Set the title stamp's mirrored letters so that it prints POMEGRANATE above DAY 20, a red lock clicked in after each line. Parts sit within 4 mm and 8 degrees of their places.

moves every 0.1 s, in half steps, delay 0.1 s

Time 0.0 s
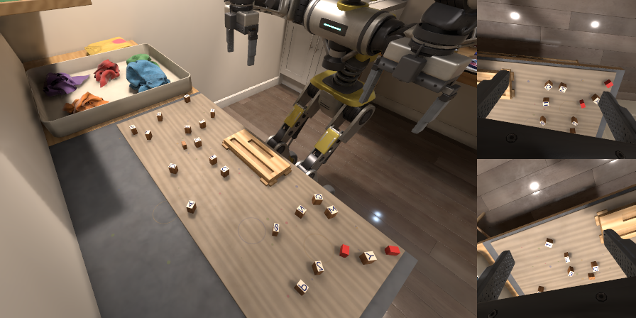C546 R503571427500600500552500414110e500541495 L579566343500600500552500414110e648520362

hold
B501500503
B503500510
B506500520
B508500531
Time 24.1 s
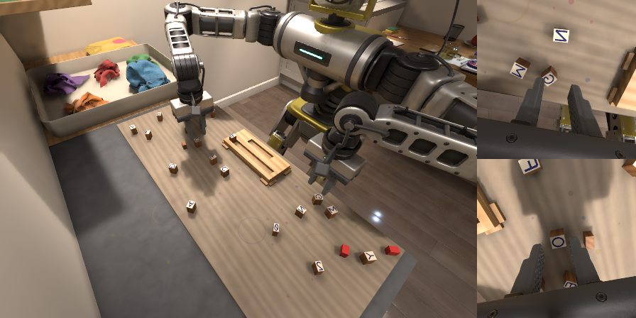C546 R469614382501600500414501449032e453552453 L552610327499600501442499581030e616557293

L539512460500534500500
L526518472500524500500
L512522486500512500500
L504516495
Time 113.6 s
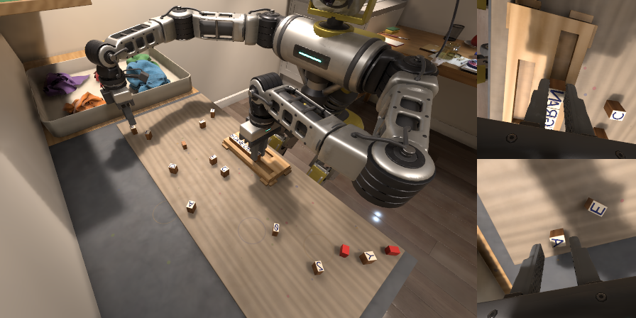C546 R411614400500600500558500419032e453557458 L516616361500600500422500438019e557563301

L500504500
L500506500
L500508500
L500508500
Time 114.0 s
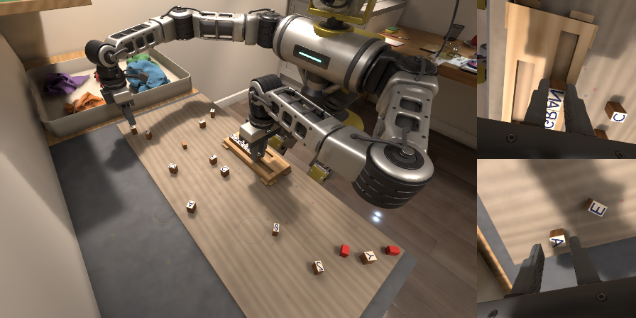C546 R411614400500600500558500419032e453557458 L516617361500600500422500438019e557563301

L500506500
hold
hold
L499500502
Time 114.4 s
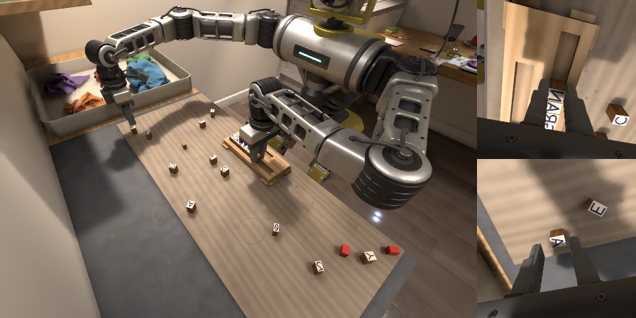C546 R411614400500600500558500419032e453557458 L516619361500600500422500438019e557564302

hold
L497500503
hold
hold
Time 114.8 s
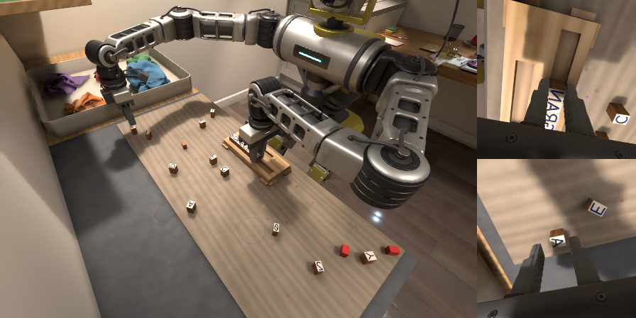C546 R411614400500600500558500419032e453557458 L516619361500600500422500438019e557564302

L499500502
hold
L499500502
L497500503
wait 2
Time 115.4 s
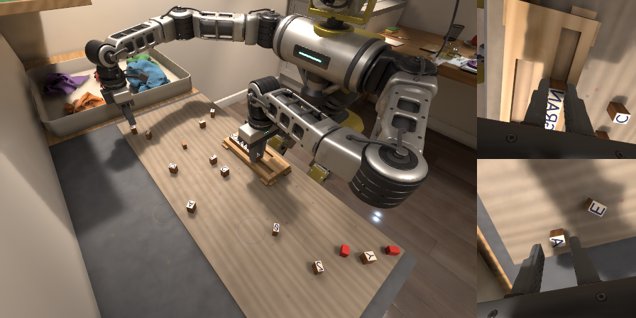C546 R411614399500600500558500419032e453557458 L515619362500600500422500438019e556564302

L497500503
hold
L497500503
L496500505
hold
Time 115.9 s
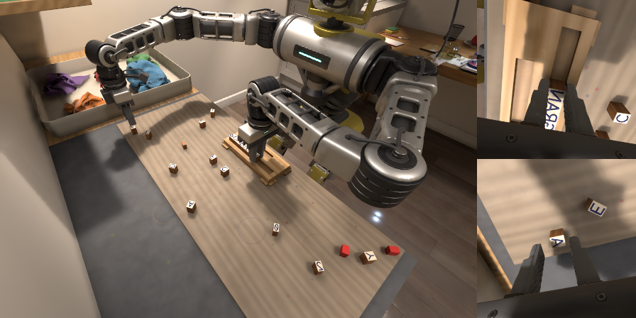C546 R411614399500600500558500419032e453557458 L515619362500600500422500438019e556564302

L500500500
hold
hold
L499500502500500500500
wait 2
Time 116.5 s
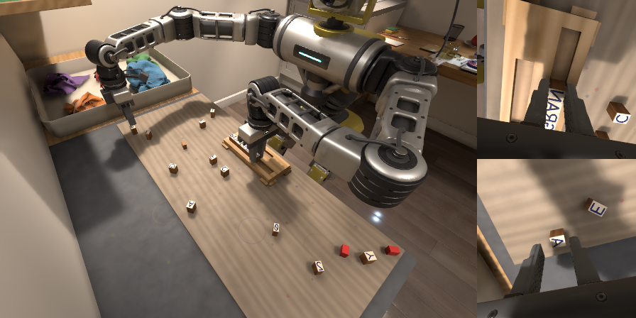C546 R411614400500600500558500419032e453557458 L515619362500600500422500438019e556564302

L499500502500500500515
L499500502500500500508
hold
hold
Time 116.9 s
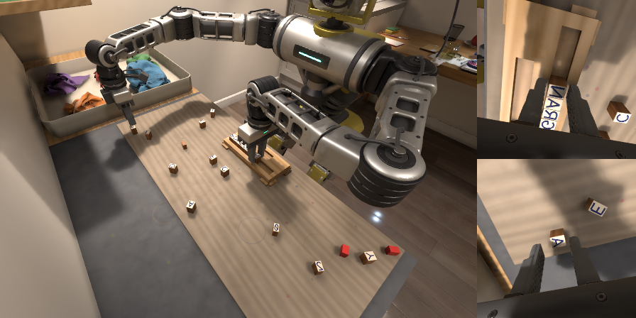C546 R411614400500600500558500419032e453557458 L515619362500600500422500438027e556564302

L500494500
L500482500
L505468491
L517458477500496500500
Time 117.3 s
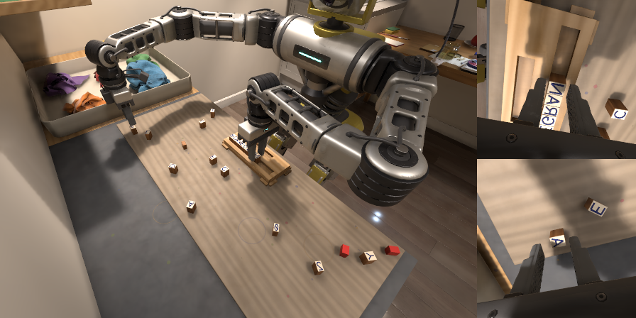C546 R411614400500600500558500419032e453557458 L515616362500600500422500438027e556563302

L532462456502492501500
L546478434500488500500
L556494422501486498504
L559500419500484500500
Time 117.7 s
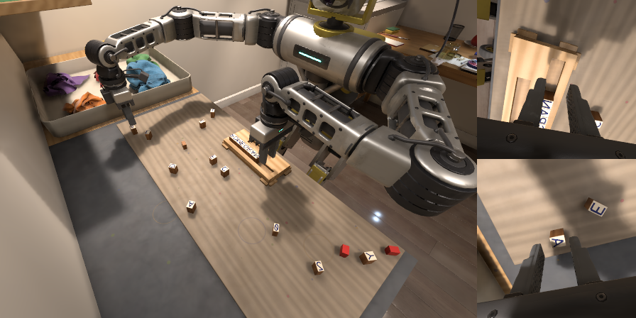C546 R411614400500600500558500419032e453557458 L523610350500600500426500432027e567560296

L560502417500484500500
L557500417498486499500
L556500419498486499500
L557500420500484500500
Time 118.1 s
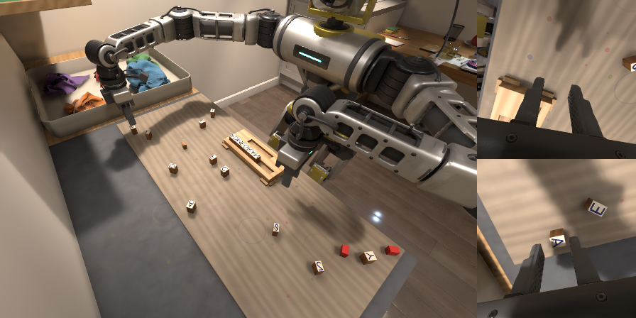C546 R411614400500600500558500419032e453557458 L536610332499600500435500424031e592560291

L557500420501484498500
L556500419500486497500
L557500417498486499500
L558500416498484499500
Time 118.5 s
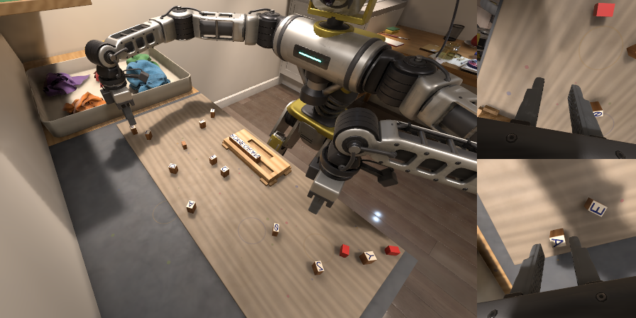C546 R411614400500600500558500419032e453557458 L548610314500600501444501417031e615560293

L556506419500486500500
L552516423500486500500
L540524440498488499500
L522528468
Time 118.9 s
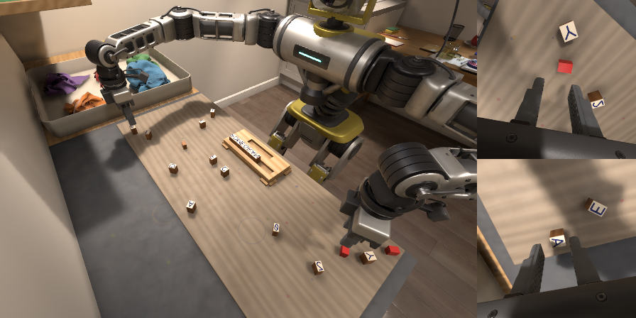C546 R411614400500600500558500419032e453557458 L560612296500600501453501411031e631559299

L506522490
hold
hold
hold
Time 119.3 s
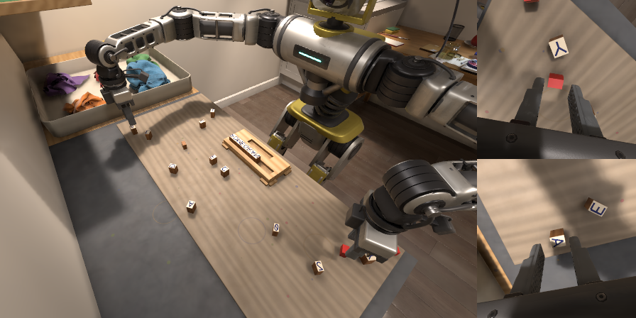C546 R411614400500600500558500419032e453557458 L562616294500600501454501411031e633560301

R500514500
R501526498
R501534498
R500532500
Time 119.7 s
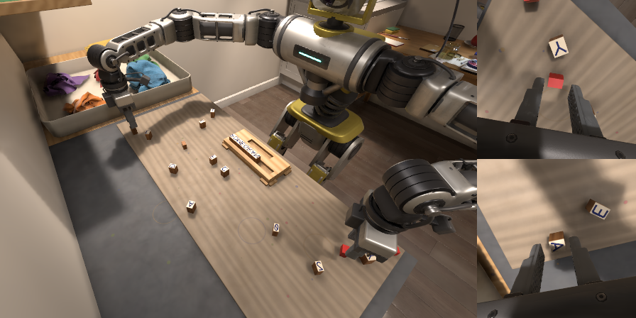C546 R411618399500600500558500419032e453558457 L561615294500600500454500411031e633560301

R499524502
R500514500
R500506500
hold
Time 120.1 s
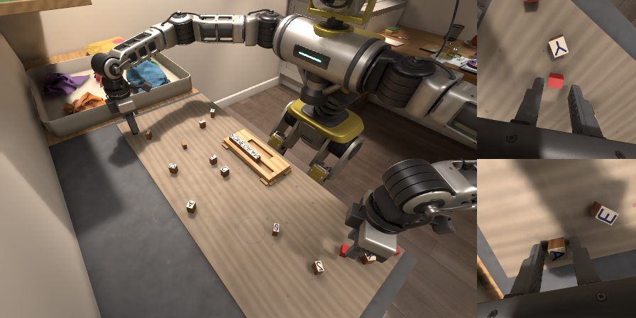C546 R411622399500600500558500419032e453560457 L561615294500600500454500411031e633560301

R500500500500500500468
hold
hold
hold
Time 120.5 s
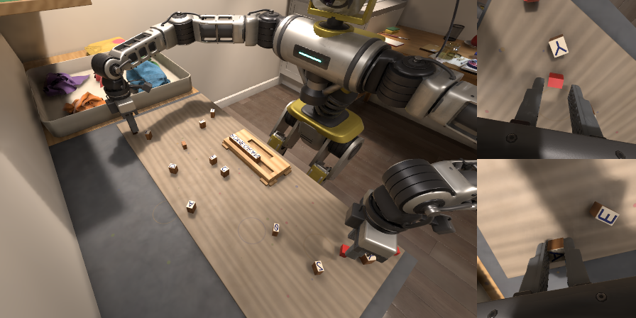C546 R411622399500600500558500419019e453560457 L561615294500600500454500411031e633560301

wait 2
R500486500
R500472500
R501456498
R508446496500504500500
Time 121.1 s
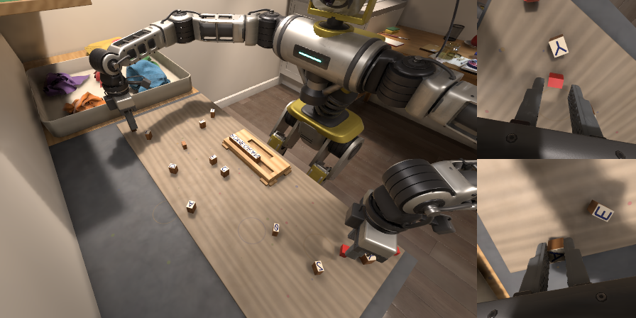C546 R411618399500600500558500419019e453559457 L561615294500600500454500411031e633560301

R532448487500514500500
R558460478500524500500
R574474471500530500500
R584488469500534500500
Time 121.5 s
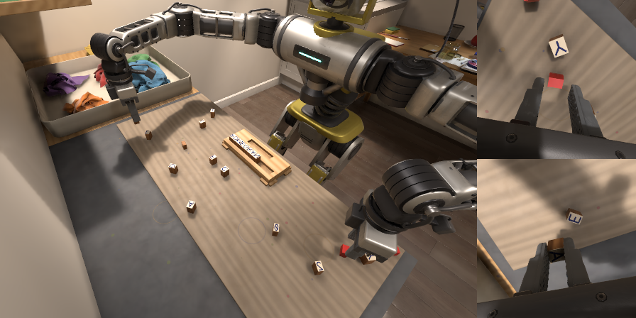C546 R420608396499600500547501412019e454555459 L561615294500600500454500411031e633560301

R588496467498536499500
R589498466500536497500
R589496466500536497500e500490484
R589496466500536500500
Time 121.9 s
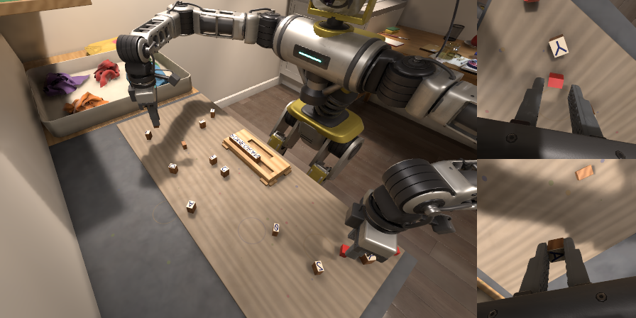C546 R439607388500600500522500403019e454554459 L561615294500600500454500411031e633560301

R588498467500538500500
R588498464498538499500
R588498467498536499500
R590498468501536498500
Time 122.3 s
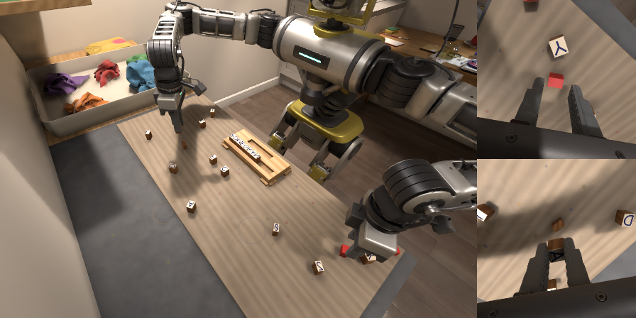C546 R459606381499600500494500400019e454552454 L561615294500600500454500411031e633560301

R588498467501536498500
R588498467500536500500
R588496467498538499500e510484445
R588496467498538499500
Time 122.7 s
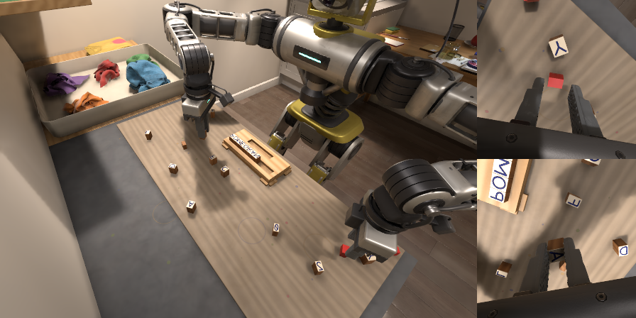C546 R478606373499600501468500405019e454550443 L561615294500600500454500411031e633560301

R588498467500536500500
R588498467500536500500
R587498466498536499500
R587498466498536499500
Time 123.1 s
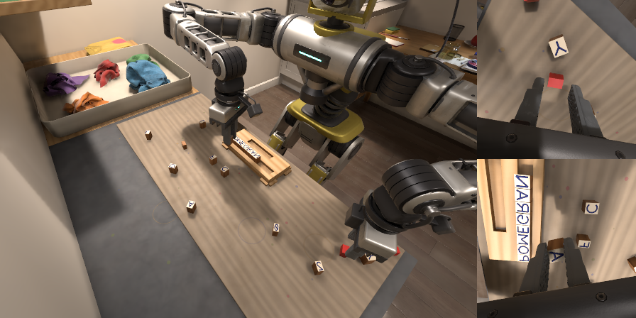C546 R498605366500600500443500418019e458547428 L561616294500600500454500411031e633559301

R589500466500538500500
R585506467500536500500
R558528478500524500500
R526546491498510499500
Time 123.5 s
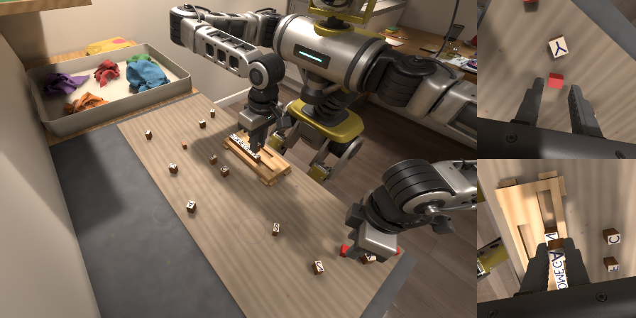C546 R516606358499600501423500436019e466546412 L562615294500600500454500411031e633559301

R508546496498504499500
R503534500
R499524502
hold
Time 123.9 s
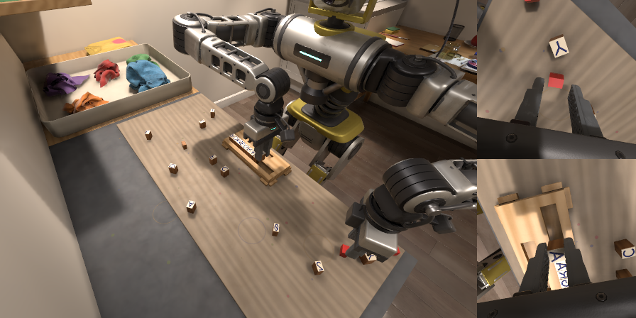C546 R519613357500600499421499438020e468550409 L562615294500600500454500411031e633559301

hold
hold
R496506505
R496500505
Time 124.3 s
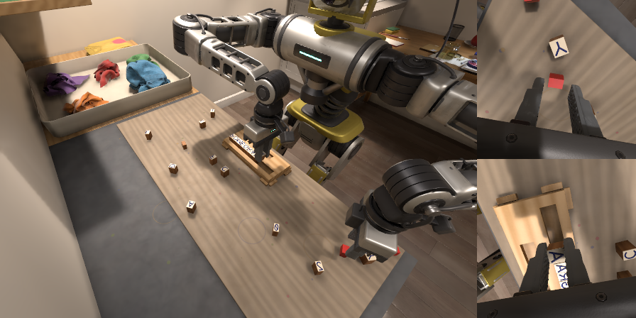C546 R518614357500600500421500438019e468550409 L562616294500600500454500411031e633559301

R497496503
R500494500
R505492494494500495500
R508494491488500490500
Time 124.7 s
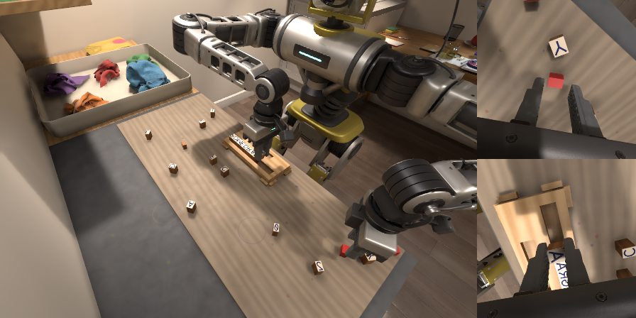C546 R519613357500600500421500438019e468550409 L561615294500600500454500411031e633559301

R506496492486500488500
R504498495486500488500
R503504497488500490500
R501510498490500494500e489506517
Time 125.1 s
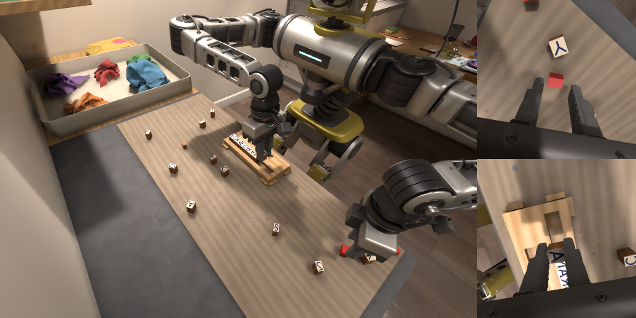C546 R520612356509599489421500438019e465552413 L561615294500600500454500411031e633559301

R500514500
R498514499
R500510500
R500506500
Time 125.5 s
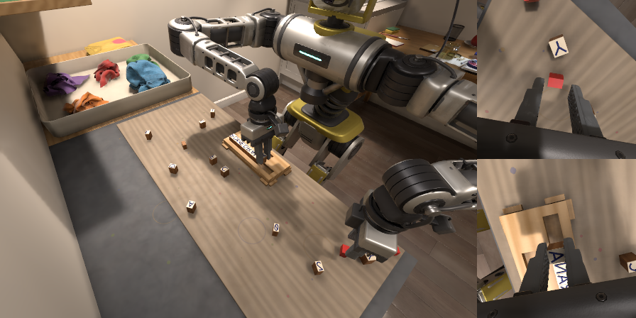C546 R520615356511598486421500438019e464553415 L561615294500600500454500411031e633559301

hold
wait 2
R500502500
R500506503
R499508504
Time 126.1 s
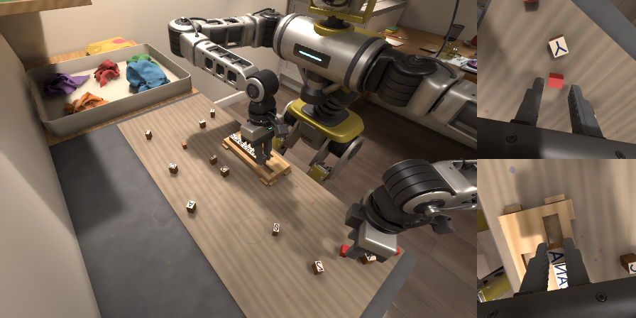C546 R520615356511598486421500438019e464554415 L561615294500600500454500411031e633559301

R497506503
R497504503
R499504502
R499506502
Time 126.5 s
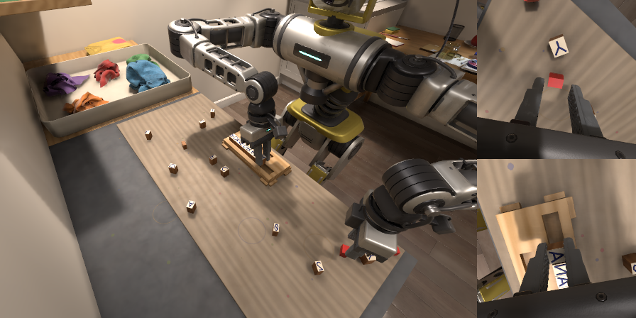C546 R519617356511598486421500438019e463555415 L561615294500600500454500411031e633559301

hold
R499504502
R499506502
R497506503
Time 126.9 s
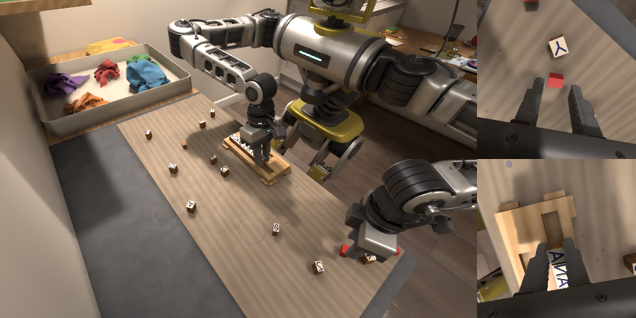C546 R519618357511598486421500438019e463555416 L561615294500600500454500411031e633559301

R497506503
hold
R499504502
hold
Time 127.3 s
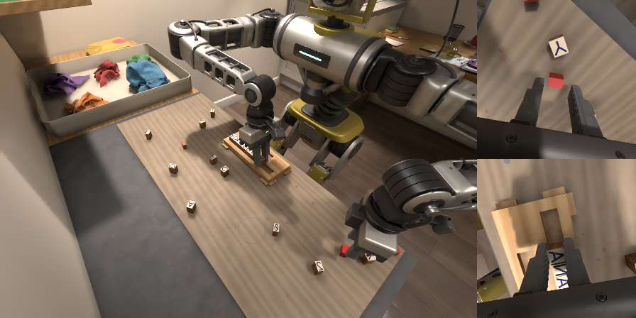C546 R519619357511598486421500438019e463556416 L561615294500600500454500411031e633559301

hold
R499500502
hold
R499500502
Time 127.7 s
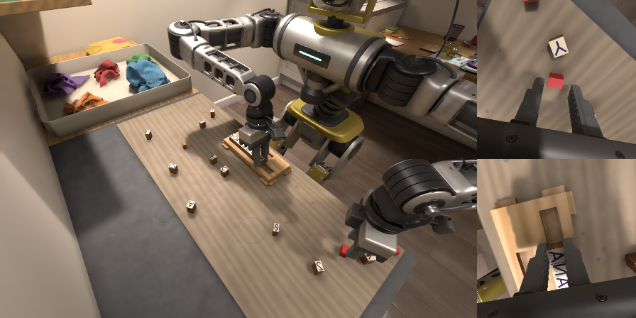C546 R518619358511598486421500438019e463556417 L561615294500600500454500411031e633559301

R499500502
hold
R499500502
hold
R499500502
hold
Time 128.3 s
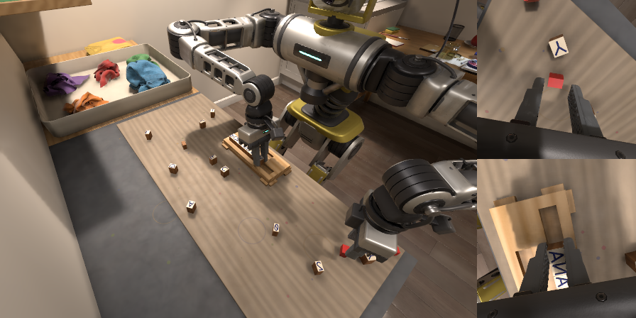C546 R518619358511598486421500438019e463556417 L561615294500600500454500411031e633559301

R497500503
hold
hold
hold
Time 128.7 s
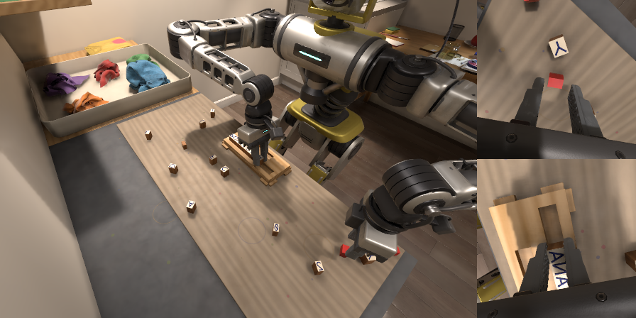C546 R518619358511598486421500438019e462556417 L561615294500600500454500411031e633559301

R497500503
hold
hold
R500500500
hold
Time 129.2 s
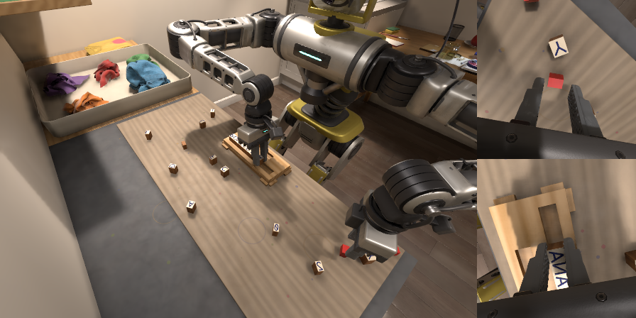C546 R518619358511598486421500438019e462556418 L561615294500600500454500411031e633559301

R500502500
R500502500500500500514
R500500500500500500508
hold
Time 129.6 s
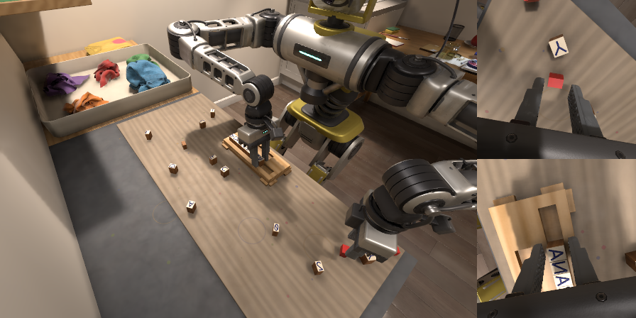C546 R518620358511598486421500438032e462556417 L561615294500600500454500411031e633559301

hold
R501498498
R500488500
R499474502
R495464509505508504500
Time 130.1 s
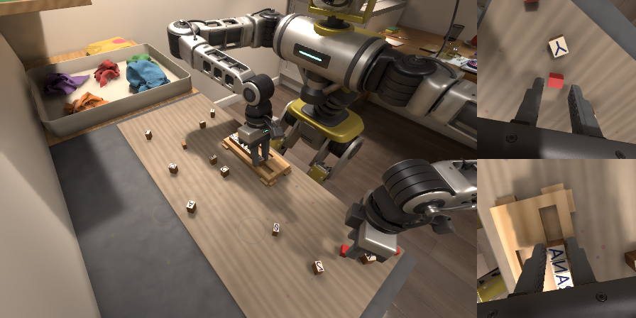C546 R518618358511598486421500438027e462556417 L561615294500600500454500411031e633559301

R487460518509518505500
R482470527510526506500
R476484535510532506500
R475494539510534506500
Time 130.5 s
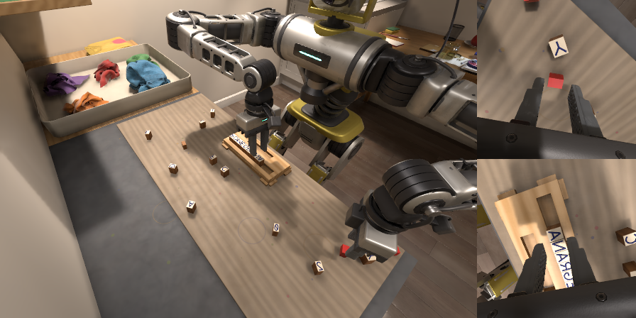C546 R516611362506599490415500448027e462550419 L561615294500600500454500411031e633559301

R475496539512534505500
R476498537513536503500
R476500537510536503500
R476500537506534502500
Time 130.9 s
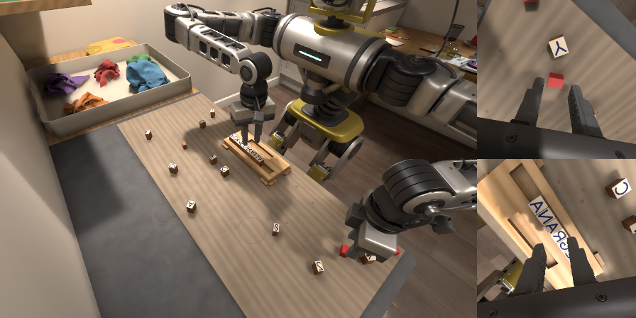C546 R510610370501600498404500473027e460547423 L561615294500600500454500411031e633559301

R477498536503534500504e489490538
R479500534500536500500
R479500534500536500500
R477500536500534500500
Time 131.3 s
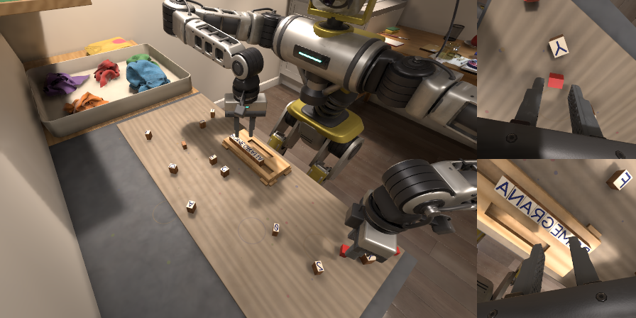C546 R505610378500600500400500500031e458546432 L561616294500600500454501411031e633560301

R477500536502534501500
R477500536502536501500
R479500534500536500500
R479500534500534500500
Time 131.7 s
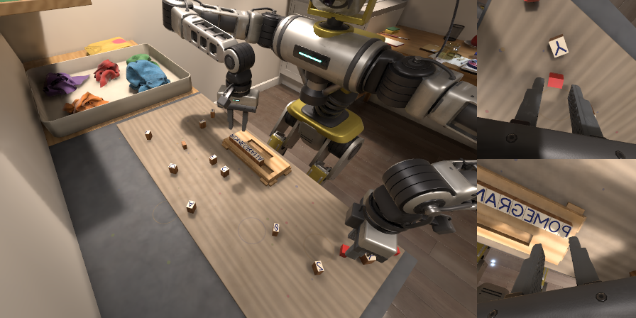C546 R500610386500600500404499527031e455546442 L561615294500600500454500411031e633560301

R479498534500534500500
R479498534500536500500
R477500536501536498500
R477500536501534498500
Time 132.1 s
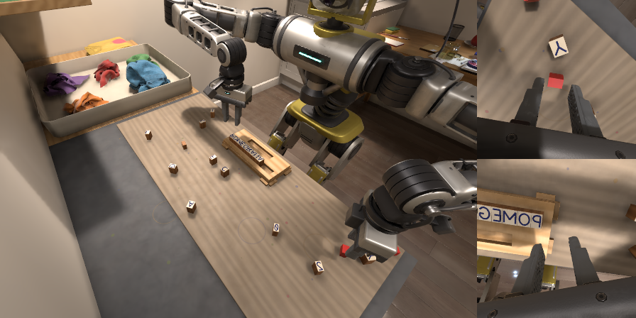C546 R496609394500600500414500552031e454546452 L561615294500600500454500411031e633560301

R477500536502534501500e503496549
R477500536502536501500
R477500533500536500500
R476502535500534500500
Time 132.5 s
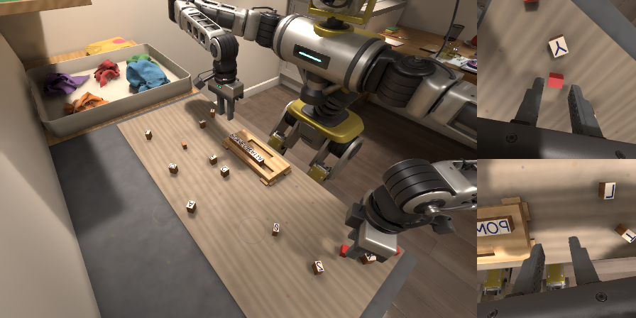C546 R491609402500600500431500573031e455546464 L561615294500600500454500411031e633559301

R477500536500534500500
R479500534500536500500
R479500534502536501500
R477500536502534501500
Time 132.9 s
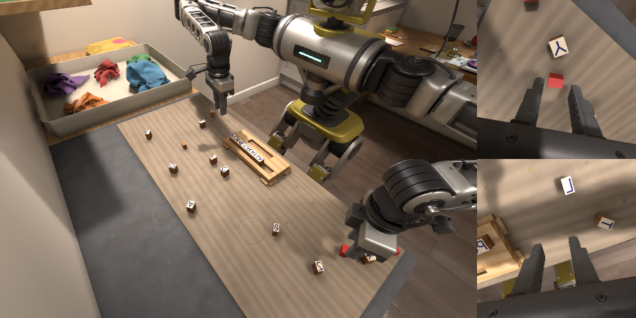C546 R486609410500600500454500589031e458548476 L561615294500600500454500411031e633559301

R477500536500534500500
R477502536500536500500
R479504534500536500500
R479508534500534500500
